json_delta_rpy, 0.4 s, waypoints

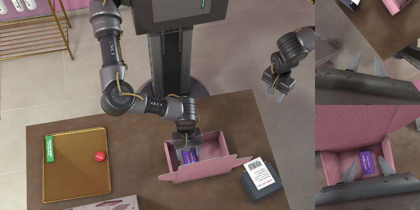R 553 -62 914, 37 0 -93, 1 -100 1, 64. L 425 301 1034, 13 0 -99, -81 -57 -11, 40. Base. Camera 1062 -228 2391, -45 5 -89, 19 98 -4

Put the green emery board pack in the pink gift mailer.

{"right": {"position": {"x": -26.8, "y": -122.6, "z": 15.0}, "rotation": {"roll": -0.2, "pitch": 0.2, "yaw": -0.4}}, "left": {"position": {"x": 0.2, "y": -0.4, "z": 0.2}}, "base": {"forward": -0.1, "left": 0.0, "turn_left": 0.0}}
